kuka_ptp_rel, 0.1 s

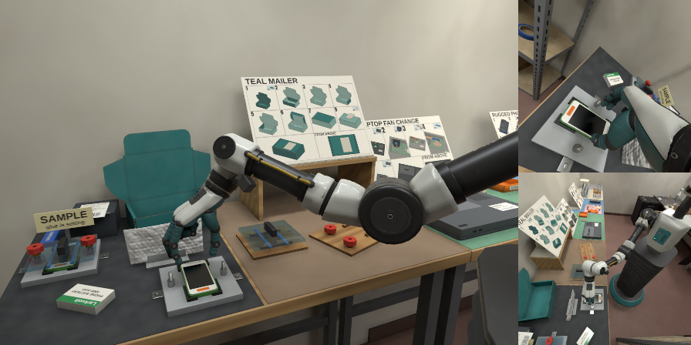R joints 51 -10 60 19 -82 -42, 652 -54 74, 2 1 -100, 63 77 2, 58, tips 15 10 124, 24 83 125, 7 83 125, -10 41 66, -22 39 59. Torso joints 372. Base. Camera 220 437 427, 47 -84 -27, -87 -48 -1

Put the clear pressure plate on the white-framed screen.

PTP_REL {A1 -0.62, A2 1.42, A3 2.22, A4 1.25, A5 -1.75, A6 -0.12}
GRIP(34.0)
SET_thumb({thumb_x 0.0, thumb_y -2.0, thumb_z 0.1})
SET_index({index_x 0.0, index_y 1.8, index_z 0.1})
SET_middle({middle_x 0.0, middle_y 0.9, middle_z 0.1})
